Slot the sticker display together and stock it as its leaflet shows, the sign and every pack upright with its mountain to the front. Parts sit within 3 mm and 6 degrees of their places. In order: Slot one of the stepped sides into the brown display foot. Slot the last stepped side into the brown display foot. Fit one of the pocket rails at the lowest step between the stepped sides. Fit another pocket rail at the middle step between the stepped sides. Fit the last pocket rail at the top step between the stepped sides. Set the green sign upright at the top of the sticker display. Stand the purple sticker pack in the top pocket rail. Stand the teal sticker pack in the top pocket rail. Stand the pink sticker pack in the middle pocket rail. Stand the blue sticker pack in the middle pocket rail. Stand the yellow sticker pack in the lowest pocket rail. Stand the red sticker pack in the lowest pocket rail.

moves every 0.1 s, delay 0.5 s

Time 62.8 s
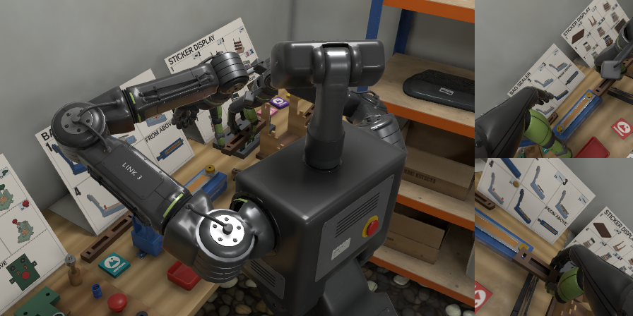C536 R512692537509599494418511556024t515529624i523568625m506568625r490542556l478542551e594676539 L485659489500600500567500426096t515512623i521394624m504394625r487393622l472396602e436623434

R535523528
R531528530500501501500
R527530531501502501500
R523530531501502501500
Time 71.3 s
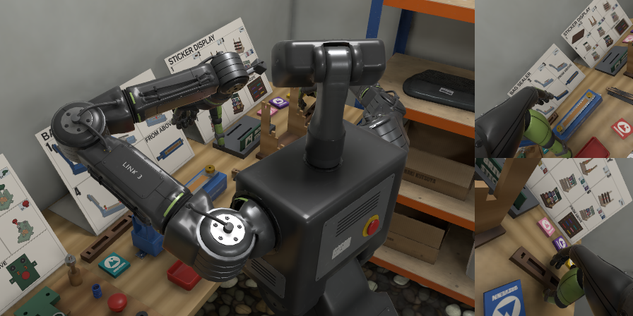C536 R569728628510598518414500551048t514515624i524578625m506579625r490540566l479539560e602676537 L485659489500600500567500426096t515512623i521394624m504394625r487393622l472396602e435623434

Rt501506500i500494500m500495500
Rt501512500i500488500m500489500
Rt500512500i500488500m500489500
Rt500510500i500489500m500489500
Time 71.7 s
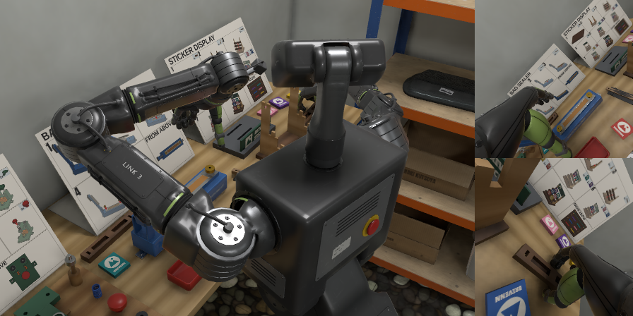C536 R569731628510598518414499551048t514515624i524578625m506579625r490540566l479539560e601677537 L485659489500600500567500426096t515512623i521394624m504394625r487393622l472396602e435623434

Rt500501500i500495500m500496500
Rt501511497i499493498m500495498r500500499l500500499
Rt503527490i498487495m499489494r500500497l500500498
Rt505539483i497482493m499484492l501500497
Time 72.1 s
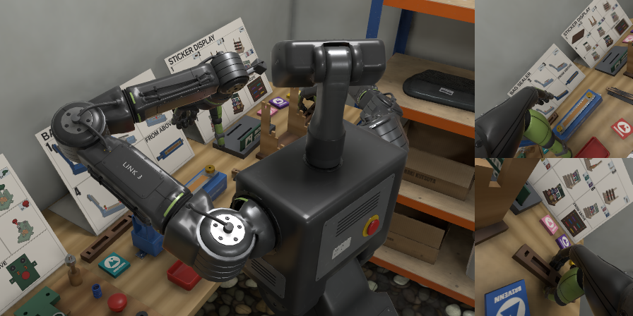C536 R569731629510598518414499551032t515523624i524571626m506571625r490540566l479539560e601677537 L485659489500600500567500426096t515512623i521394624m504394625r487393622l472396602e435623434

Rt504537484r500500497
Rt504537484i497479493m499482493r500500497l501501497
Ri498479493r500500497
Rm500482492r500500497l500500498
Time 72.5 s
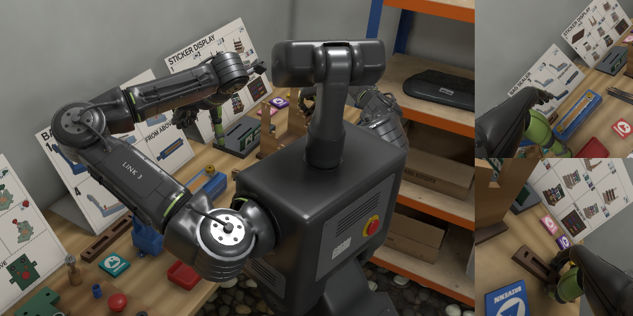C536 R569731629510598518414499551025t515526624i524566626m506567625r490540565l479539559e601677537 L485659489500600500567500426096t515512623i521394624m504394625r487393622l472396602e435623434

R500497498t504535484i498480493m501483492r500501497l500500498
R500491498t504534486i498481494m500483493l500500498
R500483498t503530488i498483495m499485494r500501498l500501498
R499479499t502522493i498487497m499489496r500501498
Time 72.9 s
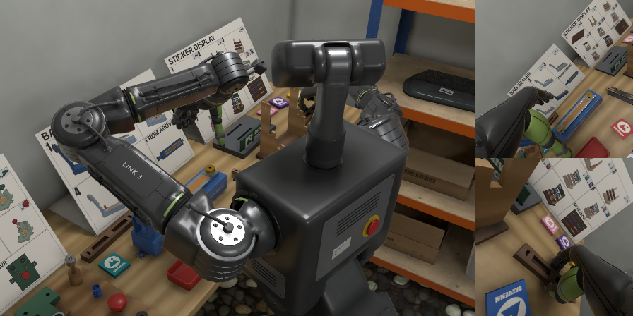C536 R569731628510598518414499550023t515528624i523567625m505566625r490540561l479539555e601677537 L485659489500600500567500426096t515512623i521394624m504394625r487393622l472396602e435623434

R499482499t502521493i498488496m500490496l500501499
R500489498i498488496r500501499l500501499
R500495498t502520494i499489497r499501499
Rt502521493r499501499
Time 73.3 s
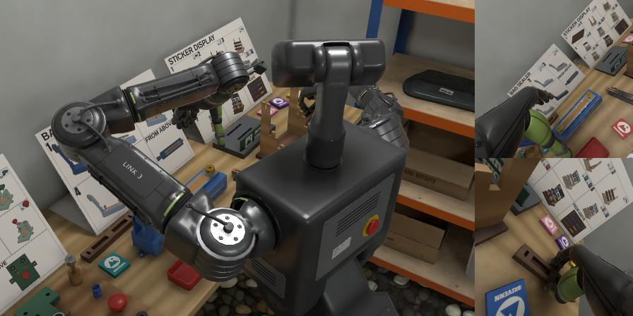C536 R569729628510598518414500551024t515527624i524566625m506566625r490541558l479540553e602676537 L485659489500600500567500426096t515512623i521394624m504394625r487393622l472396602e435623434

Rt502523493i498488497m499489496r500501499l500501500
Rt502524492i498487496
Rt502525491m499488495
R501496497
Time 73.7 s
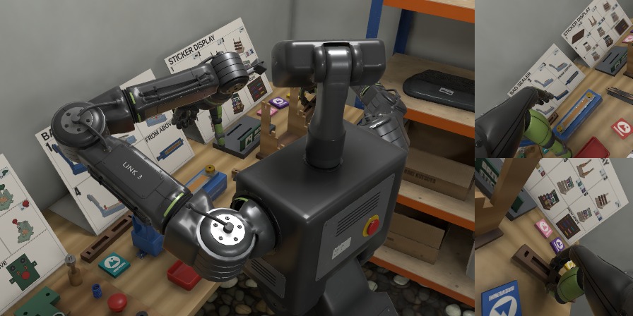C536 R569723628510598518414500551024t515527624i524566625m507566625r490542556l478541551e603674537 L485659489500600500567500426096t515512623i521394624m504394625r487393622l472396602e435623434

R505486493
R510474487500501501500t503526491
R513463480500502501500i498486495
R513457474500502501500t503527490i498485495m499487495
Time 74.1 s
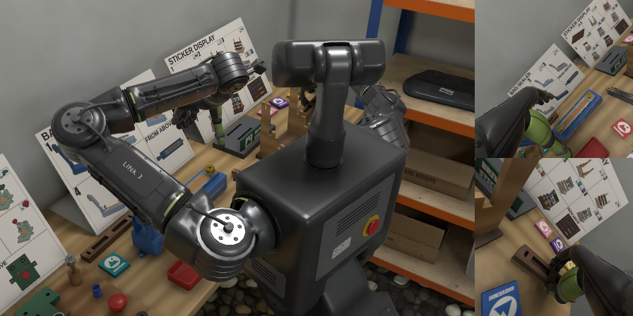C536 R569723629510598518414500551024t515527624i524566626m506566625r490543556l478542551e603674537 L485659489500600500567500426096t515512623i521394624m504394625r487393622l472396602e435623434

R512457468498503501500t503531488i498484494m499485494
R509461464497504499500t504534486i497482494m499484493
R506469459496504497500t504535485m500483493
R502478454495504496500
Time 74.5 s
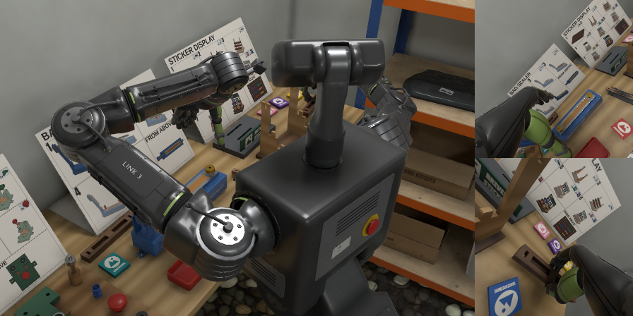C536 R572716625510598518414499551024t515527624i524566626m506566625r490543556l478542551e609673535 L485659489500600500567500426096t515512623i521394624m504394625r487393622l472396602e435623434

R495485450495504496500t504534486e524456480
R487492449496504497500t504533487m499484493e516462483
R477497451498504498500t504532487i498483494
R470499456500504500500t503531488m498485493
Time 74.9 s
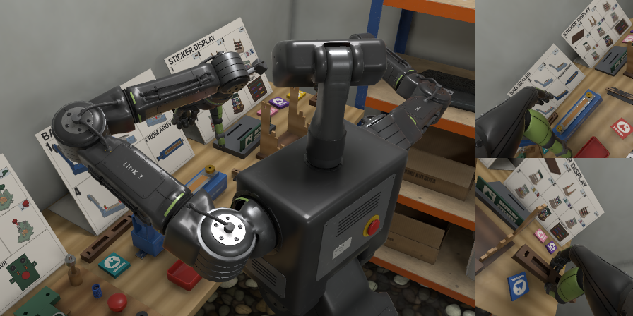C536 R577699611512598516417501556024t515527624i523566625m506566625r490543556l478542551e626663528 L485659489500600500567500426096t515512623i521394624m504394625r487393622l472396602e435623434

R465507461501503501500t503530489i498484495m499486494
R463512467503502503500t503529489m499486494
R464521473504501505500
R468527478505500505500
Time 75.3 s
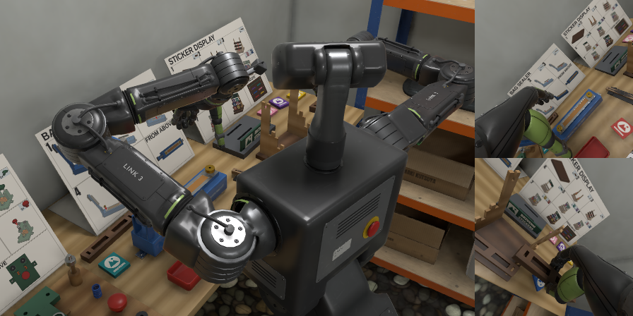C536 R574694590518598510421509560024t515527624i523566625m507566625r490543556l478542551e637645519 L485659489500600500567500426096t515512623i521394624m504394625r487393622l472396602e435623433

R478526487t503526491i499486495m500488495
R489520496501500502500t502521494i499489497m500490497
R496511499
R499502499m499490496
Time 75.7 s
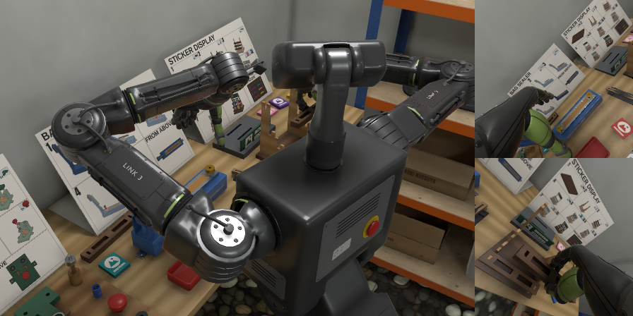C536 R558699575516598512423505563024t515527624i523566625m506566625r490543556l478542551e637643519 L485659489500600500567500426096t515512623i521394624m504394625r487393622l472396602e435623434

hold
Rt502522493
Rt502524492i499488496m500489496
hold
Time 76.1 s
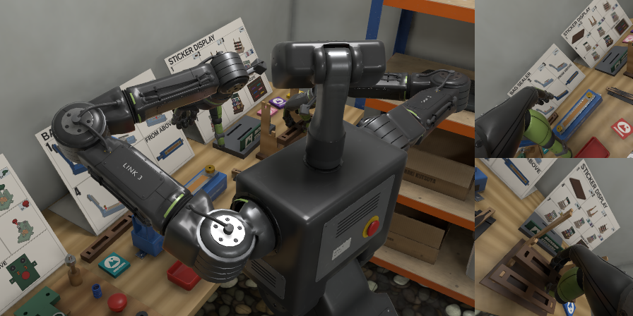C536 R550709571512598516423499564024t515527624i524566625m506566625r490543556l478542551e635651522 L485659489500600500567500426096t515512623i521394624m504394625r487393622l472396602e435623434

R500499499t502526491i498487496m500488495
R499500499501499499500i498487496
R498501500501497498500
R498501500t503526491
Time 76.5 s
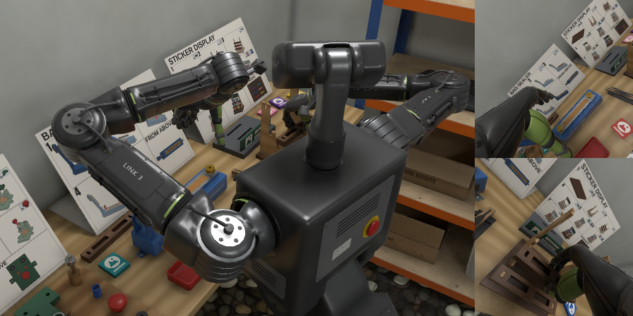C536 R550710571512598516423499564024t515527624i523566625m506566625r490543556l478542551e634652522 L485659489500600500567500426096t515512623i521394624m504394625r487393622l472396602e435623434

hold
hold
hold
hold
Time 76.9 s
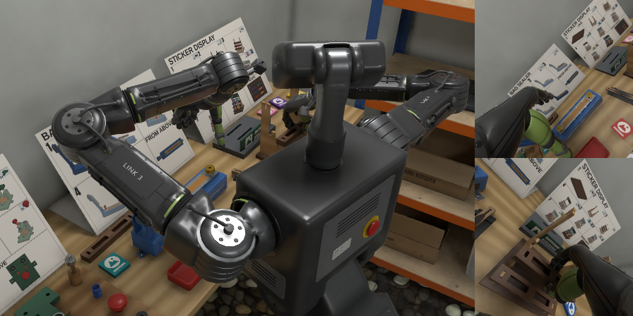C536 R550710571513598517422500563024t515527624i524566625m507566625r490543556l478542551e634652522 L485659489500600500567500426096t515512623i521394624m504394625r487393622l472396602e435623434

R500499498500501500500
hold
R499499499500501500500
R499499499
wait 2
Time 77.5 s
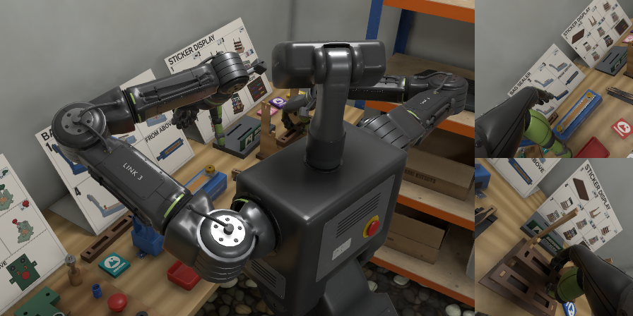C536 R550711571513598517421500562024t515527624i524566625m507566625r490543556l478542551e634653523 L485659489500600500567500426096t515512623i521394624m504394625r487393622l472396602e435623434

hold
R500500499
R501502499
R501504498
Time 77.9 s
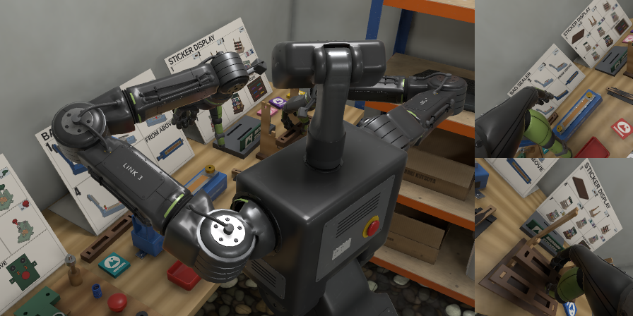C536 R549711571513598516422500563024t515527624i524566625m507566625r490543556l478542551e633654523 L485659489500600500567500426096t515512623i521394624m504394625r487393622l472396602e435623434

R500503498
R500501498
hold
hold
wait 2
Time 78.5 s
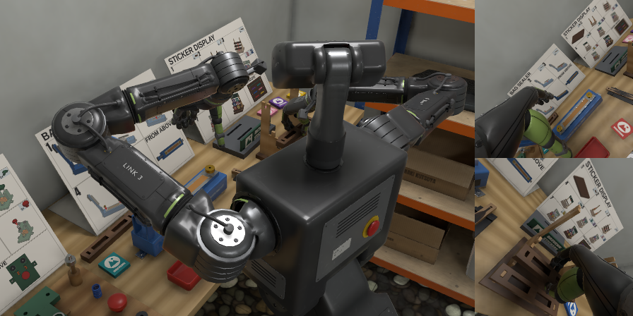C536 R550712571513598517422500563024t515527624i524566625m507566625r490543556l478542551e634654523 L485659489500600500567500426096t515512623i521394624m504394625r487393622l472396602e435623434

R500506499
R500512499501500500500
R499509499
hold
Rt503529489i498486496m499487495
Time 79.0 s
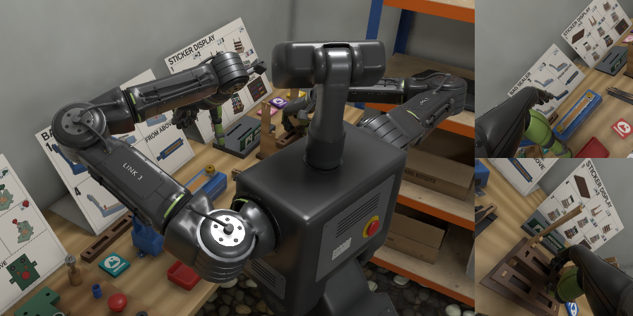C536 R550713571513598516422500563024t515527624i524566625m507566625r490543556l478542551e634654523 L485659489500600500567500426096t515512623i521394624m504394625r487393622l472396602e435623434

Rt504532487i498484495m499485494
Rt504536485i498482494m499484493
Lr500502500
Li501500500m501500500r500520501l501508504
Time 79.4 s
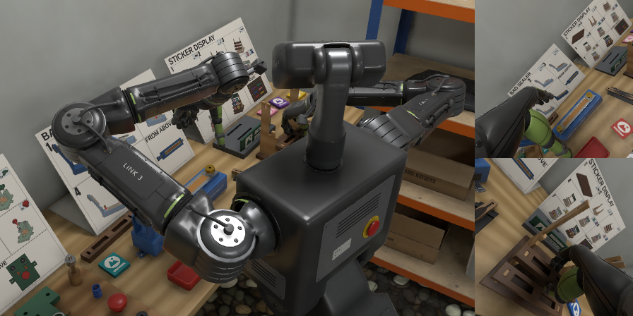C536 R550716571513598518422499563024t515527624i524566625m507566625r490543556l478542551e633655523 L485659489500600500567500426096t515512623i521394624m504394625r487393622l472396602e435623434

Li502500500r501551487l503537506
Li502500500m502500500r502561457l507560486
Lr502539448l506551460
Lr502513465l506523456
Lr501501486l501504476
Lr500500495l500500492
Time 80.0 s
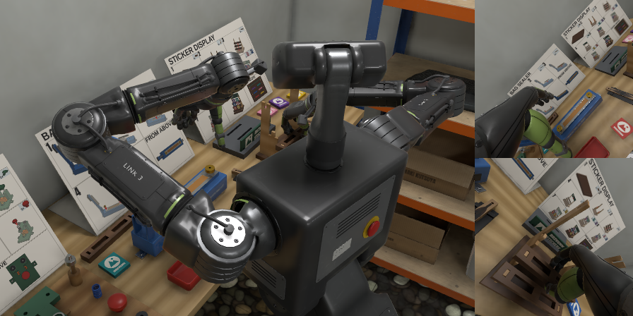C536 R550716571513598518422499563023t515527624i524566625m506566625r490543556l478542551e633655523 L485659489500600500567500426096t515512623i521394624m504394625r487400622l472398603e435623434

Rt503528490i498487496m499487495 Lt500495501i500507501m500506500l500499495
Rt501510498i499495499m500496499 Lt500488501i500515501m500512500
Rt500499500i500501500m500501500 Lt500486501i500514501m500512500
Rt500497500i500503500m500503500 Lt500487500i501511500m500512500
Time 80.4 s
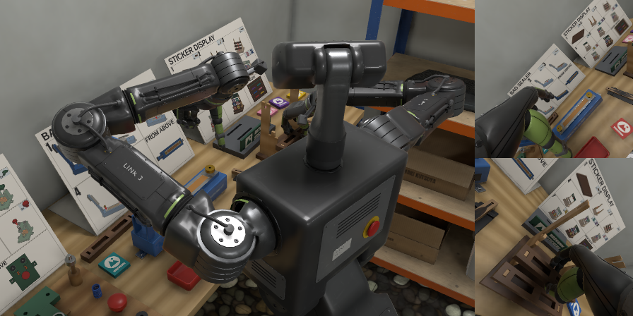C536 R550716571513598518422499563023t515527624i524566625m506566625r490543556l478542551e633655523 L485659489500600500567500426096t515512623i523394624m506394625r490460571l479462571e435623434

Rt500496500i500505500m500505500 Lt500488500i501511500m500512500
Rt500490500i500511500m500511500r500498504l501498503 Lt500487500i500510500m500512500
Rt500492500i500508500m500507500r500499504l500499503 Lt500488500i500511500m500512500
R500498498t500496500i500504500r500498507l500499504 Lt500496500i500505500m500505500
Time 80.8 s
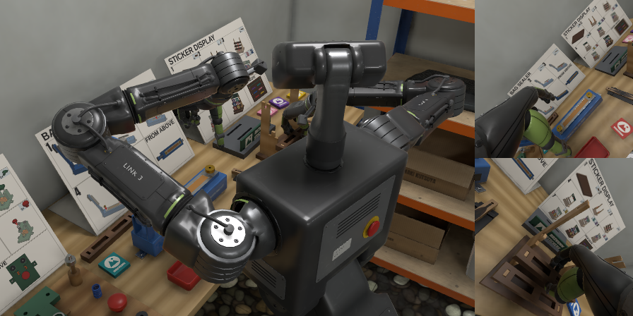C536 R550716571513598518422499563024t515526624i524566625m506566625r490543556l478542551e633655523 L485659489500600500567500426089t515506624i523403626m506400625r490460566l479461560e435623434

Rl500499502 Lt500498500i500504500m500505500
Rt500501500r500500504l500500502 Lt500497500m500503500
Rr500500502l501498503 Lt500498500i500503500m500502500
Rr500500502 Lt500490499i499506499m500505499r500499498l500500498
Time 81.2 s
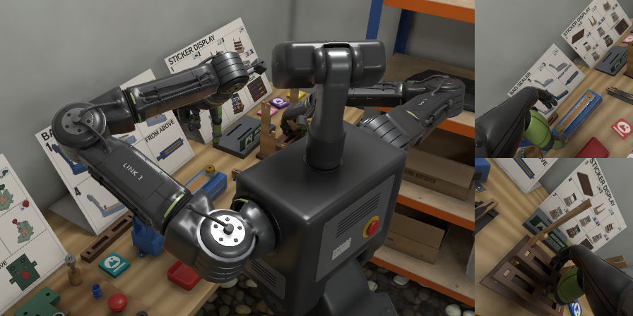C536 R550717571513598517422500563037t515520624i524573625m506573625r490542557l478541552e633656523 L485659489500600500567500426057t515489624i524419626m506416625r490460566l479461560e435623434

R500497499l501499503 L498499498500501500500t500499500i500500499m500501500r500499500l501500500
R500485499 L491496498500505501500i500498500l500500501e495495488
R500472497 L483493497500510503500r500500501e490490476
R497461491501499502500 L477490497499514504500e488488469
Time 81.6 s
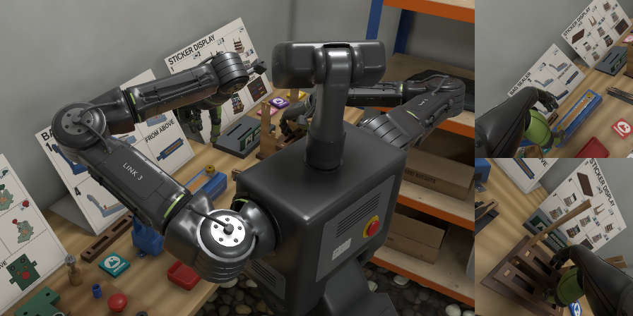C536 R550717571513598517422500563045t515516624i524577625m506576625r490540564l478540556e633656523 L485659489500600500567500426043t515483624i524425626m506424625r490460566l479461560e435623434

R495456486501498504500 L473490498499517504500e487495468
R493454482501497506500 L473491499499518504500e486505472
R492454479501496507500 L474493499499518505500
R492454478501496508500 L476494501499518505500
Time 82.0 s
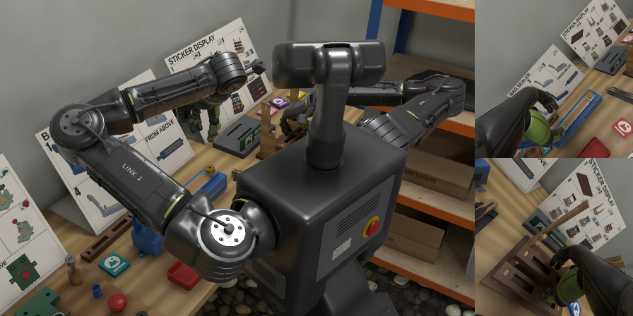C536 R550715571513598517422500563044t515517624i524577625m506576625r490540566l479539559e633655523 L484659489499600500565500424038t515479624i524427625m506427625r490459566l479461559e434622431

R492454478501496509500 L477496502499518505500e489517485
R492455479501496508500 L478497502500518504500e490518487
R492457480500496507500 L479498501500518504500
R494465483500497506500 L480498502499518504500
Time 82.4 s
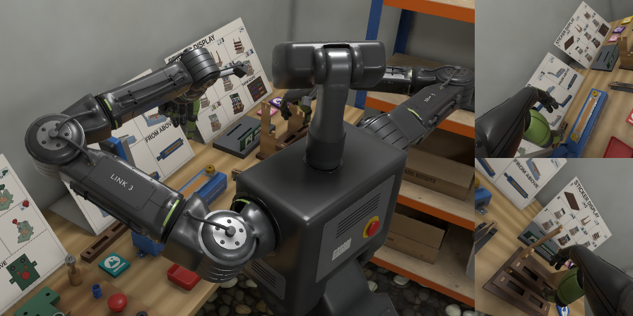C536 R548697566507598519421494561044t515517624i524577625m506576625r490540566l479539559e636646520 L472655489493600499544502410040t515481624i524426625m506426625r490459566l478461560e428620418

R496475487500498505500 L481499503499517505500
R498486492500499503500 L483499504499518505500
R500495497 L483500504499518504500
L484501504499518504500
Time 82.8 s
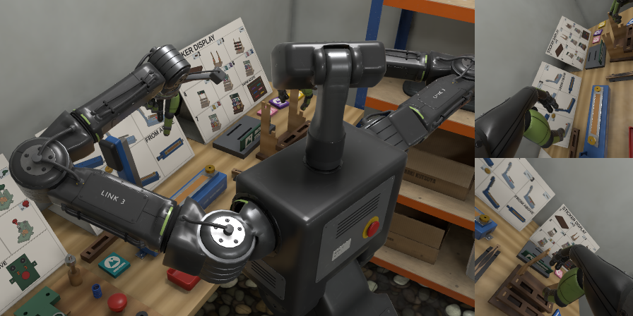C536 R544677557494598521418483555044t515517624i524577625m506576625r490540566l479539559e640637514 L462653490486599500518503402040t515481624i524426625m506426625r490459566l478461560e424627411

L484502503499518504500
L485502503499518504500
L486503503499518504500
L486503502499518504500
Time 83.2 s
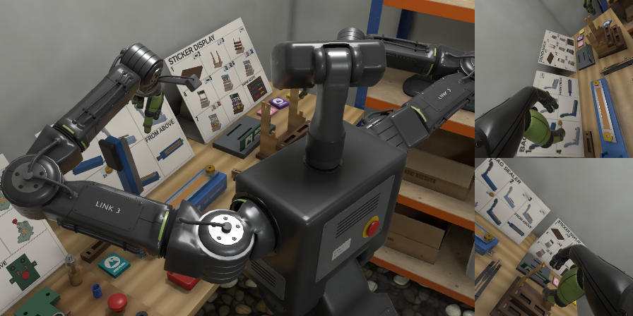C536 R541666552487597521418477553044t515517624i524577625m506576625r490540566l479539559e642634511 L453653492479598503491501400040t515481624i524426625m506426625r490459566l478461560e421632407

L486504501499518503500
L487505501499518503500
L487506500499518504500
L488506500499518504500
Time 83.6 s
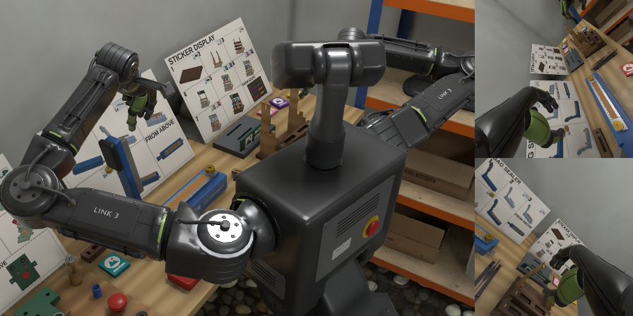C536 R542666552487597521418477553044t515517624i524577625m506576625r490540566l479539559e642634511 L446654494475597507465498407040t515481624i524426625m506426625r490459566l478461560e420636406

L488507499499518503500
L489508498499519503500e500504502
L489510496499519503500
L489511495499518503500
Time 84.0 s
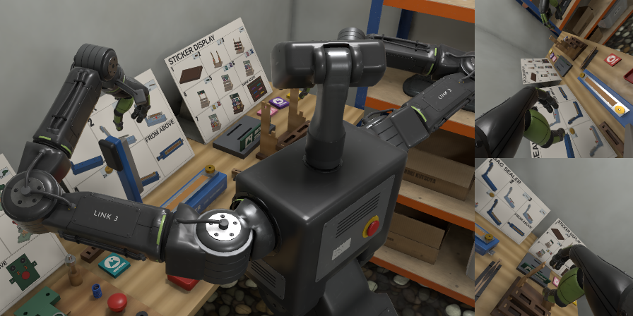C536 R542666552487597520418477553044t515517624i524577625m506576625r490540566l479539559e642634511 L440656496473596513441494420040t515481624i524426625m506426625r490459566l478461560e420640407

L489513494498518502500
L490514494498518502500
L491516493499518502500
L492519492499518501500e500506501
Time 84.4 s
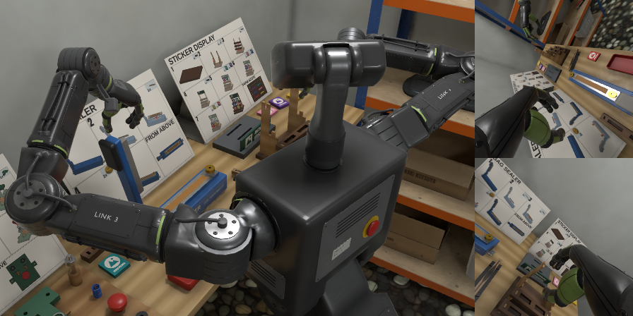C536 R542666552487597520418477553044t515517624i524577625m506576625r490540566l479539559e642634511 L435660496473594519421489439040t515481624i524426625m506426625r490459566l478461560e420642408

L491521491499518501500e500505500
L491523489499518501500e499508499
Re500499500 L492525488499518501500
L493528487499519501500
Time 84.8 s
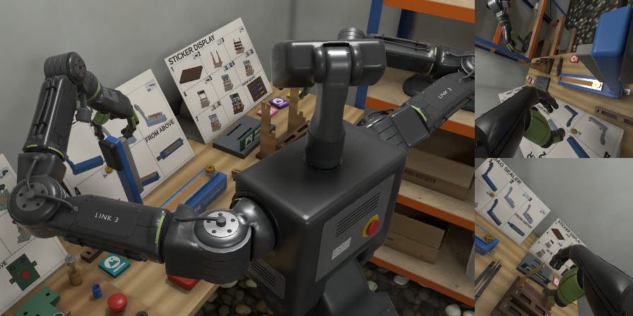C536 R542666552487597520418477553044t515517624i524577625m506576625r490540566l479539559e642634511 L431665495476594524408485463040t515481624i524426625m506426625r490459566l478461560e420645410

L494534486499519500500
L495533486500518500500e500513496
Re500500500 L494536485500518499500e500512496
L494538484500518499500
